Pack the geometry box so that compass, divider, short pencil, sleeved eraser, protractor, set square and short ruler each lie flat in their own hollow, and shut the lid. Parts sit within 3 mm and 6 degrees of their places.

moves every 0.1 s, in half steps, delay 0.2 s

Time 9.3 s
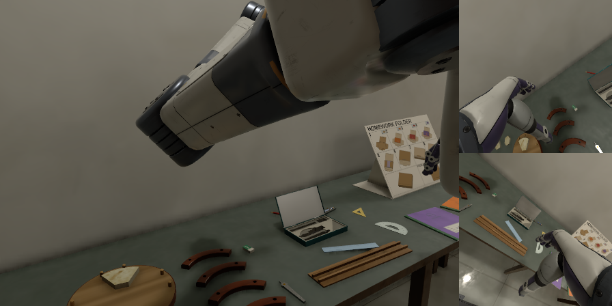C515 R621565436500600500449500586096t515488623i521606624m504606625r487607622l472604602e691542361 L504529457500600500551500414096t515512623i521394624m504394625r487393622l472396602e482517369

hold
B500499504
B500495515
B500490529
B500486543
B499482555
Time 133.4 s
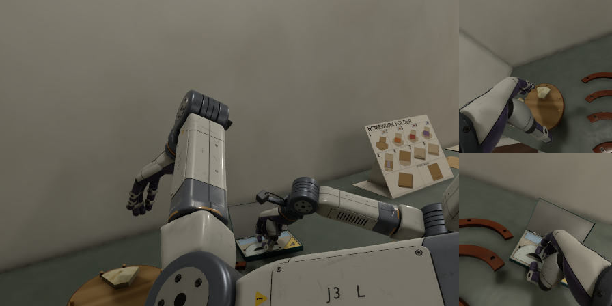C515 R515624468471595491470500595011t518528607i518566608m506543574r490540566l479539560e617597433 L465568407500600500588500452096t515512623i521394624m504394625r487393622l472396602e493555320

R498420516502500494500t501470513i500524511
R500416530504500489500t502476506e466466543
R501420540503500484500t500486500i501505499
R501428558505500480500t498496499
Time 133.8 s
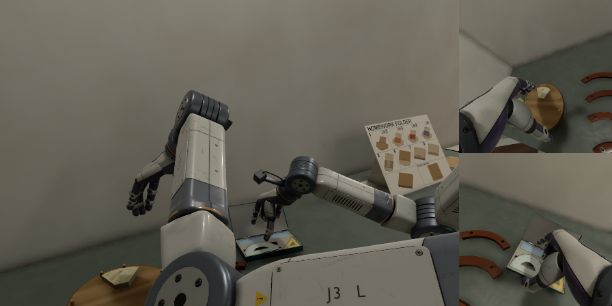C515 R515609470473596492470499595062t516496624i515603625m506543574r490540566l479539560e613594437 L465568407500600500588500452096t515512623i521394624m504394625r487393622l472396602e493555320

R503440571506500477500
R503464577509500475500
R502486573509500475500
R499510557507500479500
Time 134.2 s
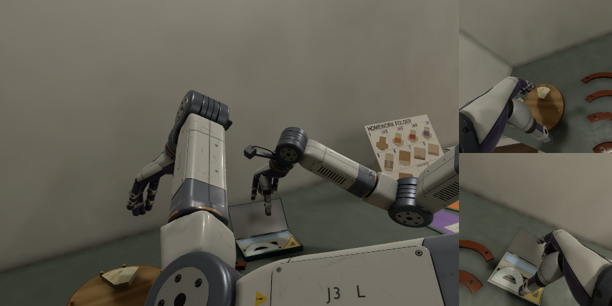C515 R516596482487599496470500595070t515488623i516604624m506543574r490540566l479539560e605585446 L465568407500600500588500452096t515512623i521394624m504394625r487393622l472396602e493555320

R499522538505500487500
R500520517503500492500
hold
hold
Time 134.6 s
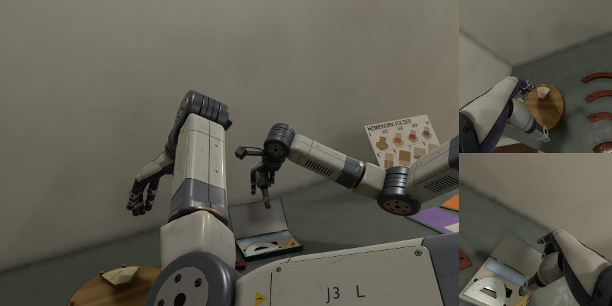C515 R516598493500600500470500595070t515488623i516604624m506543574r490540566l479539560e600579451 L465568407500600500588500452096t515512623i521394624m504394625r487393622l472396602e493555320

hold
hold
hold
hold
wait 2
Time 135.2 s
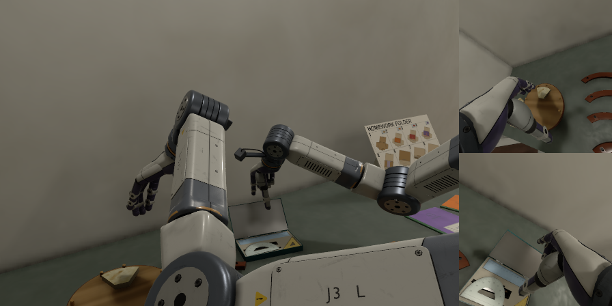C515 R516598493500600500470500595070t515488623i516604624m506543574r490540566l479539560e600579451 L465568407500600500588500452096t515512623i521394624m504394625r487393622l472396602e493555320

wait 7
R503494484
R509488467498500499500
R515490452
R517498445496500499500
R517510440496500499500
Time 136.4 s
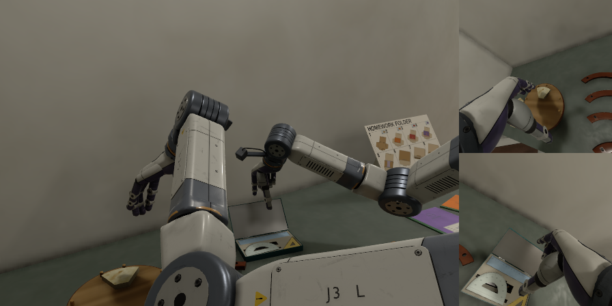C515 R518597489500600500470500595070t515488623i516604624m506543574r490540566l479539560e600580450 L465568407500600500588500452096t515512623i521394624m504394625r487393622l472396602e493555320

R515518438496500499500
R515526438496500499500
R515530439494500498500e517522483
R515538444e519522483
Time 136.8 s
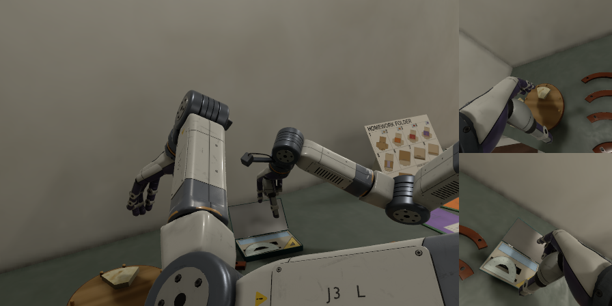C515 R521599477501600498470502595070t515488623i516604624m506543574r490540566l479539560e603584447 L465568407500600500588500452096t515512623i521394624m504394625r487393622l472396602e493555320

R513544450496500499500e522522480
R513554458
R509556467
R505558474498500499500
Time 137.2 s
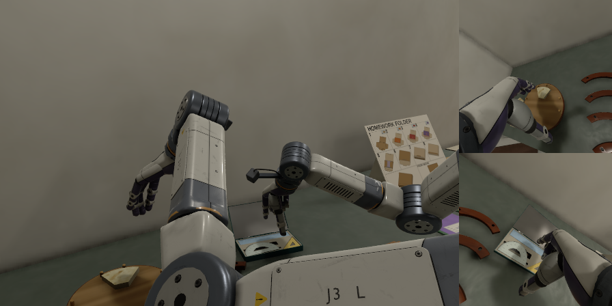C515 R524607466501600495470505595070t515488623i516604624m506543574r490540566l479539560e607588443 L465568407500600500588500452096t515512623i521394624m504394625r487393622l472396602e493555320

R502554482
R503550491
R505544498
R503530499
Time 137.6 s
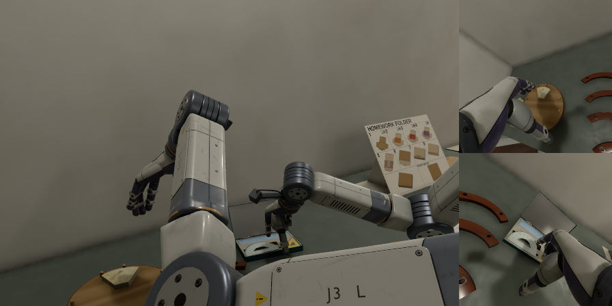C515 R525618461502600494470506595070t515488623i516604624m506543574r490540566l479539560e611592439 L465568407500600500588500452096t515512623i521394624m504394625r487393622l472396602e493555320

R500518500
R498508499
hold
hold
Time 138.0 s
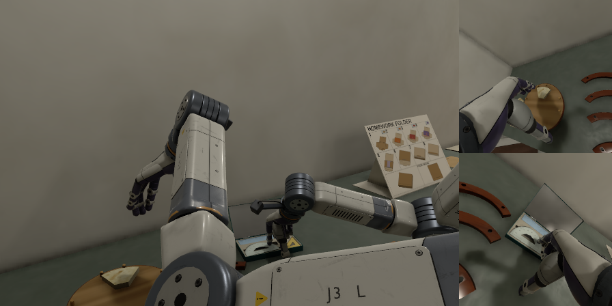C515 R525624461502600494470506595070t515488623i516604624m506543574r490540566l479539560e613594437 L465568407500600500588500452096t515512623i521394624m504394625r487393622l472396602e493555320

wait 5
R500502500
hold
R498504499
hold
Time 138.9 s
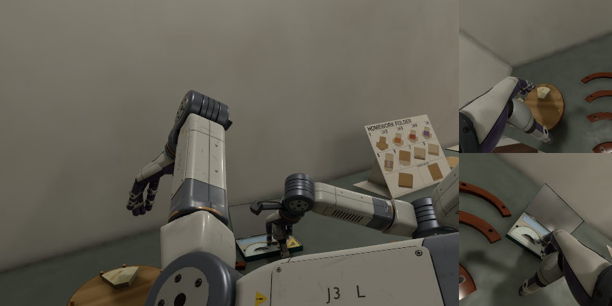C515 R525624461502600494470506595070t515488623i516604624m506543574r490540566l479539560e613594437 L465568407500600500588500452096t515512623i521394624m504394625r487393622l472396602e493555320

R497502497
R497504497
Ri499503499
hold
